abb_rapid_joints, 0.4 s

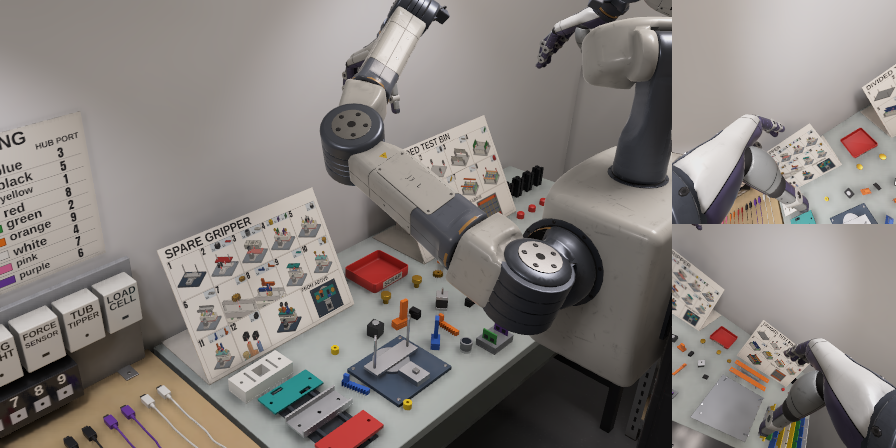R joints 24 116 3 107 112 -73 18, 423 -441 576, 0 0 -100, 100 0 0, 96, tips 15 -12 123, 21 106 124, 4 106 125, -13 107 122, -28 104 102. L joints 104 1 -69 67 61 -98 59, 622 -66 549, 0 0 -100, -100 0 0, 96, tips 15 12 123, 24 -105 124, 6 -106 125, -10 -39 70, -22 -39 62. Torso joints 817. Base. Camera -325 947 1059, 63 -60 -50, -69 -72 0
T_ROB_R: MoveAbsJ [24.4,115.7,2.6,107.3,111.5,-72.7,17.5], vmax, fine, tool0;
T_ROB_R: g_MoveTo 96.0;
T_ROB_R: Set_thumb [14.9,-12.0,123.1];
T_ROB_R: Set_index [21.1,105.6,124.2];
T_ROB_R: Set_middle [3.9,106.3,125.3];
T_ROB_R: Set_ring [-12.6,106.7,121.6];
T_ROB_R: Set_little [-28.1,104.4,102.2];
T_ROB_L: MoveAbsJ [104.2,1.3,-69.1,67.1,60.9,-98.3,59.4], vmax, fine, tool0;
T_ROB_L: g_MoveTo 96.0;
T_ROB_L: Set_thumb [15.1,12.3,123.0];
T_ROB_L: Set_index [23.9,-105.4,124.3];
T_ROB_L: Set_middle [5.9,-106.2,125.3];
T_ROB_L: Set_ring [-10.4,-39.4,69.8];
T_ROB_L: Set_little [-21.6,-38.6,61.9];
Set_torso [817.1];
Set_base [0.0,0.0,0.0];

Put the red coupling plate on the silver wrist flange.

T_ROB_R: MoveAbsJ [27.9,110.5,-1.3,111.2,109.7,-71.8,13.5], vmax, fine, tool0;
T_ROB_L: MoveAbsJ [99.4,8.5,-67.8,78.3,62.5,-94.8,54.0], vmax, fine, tool0;
T_ROB_L: g_MoveTo 75.1;
T_ROB_L: Set_thumb [15.2,-2.6,124.5];
T_ROB_L: Set_index [23.8,-89.2,125.1];
T_ROB_L: Set_middle [5.9,-92.1,125.4];
T_ROB_L: Set_ring [-10.4,-40.4,65.8];
T_ROB_L: Set_little [-20.6,-38.6,59.9];
Set_base [0.0,0.1,0.0];
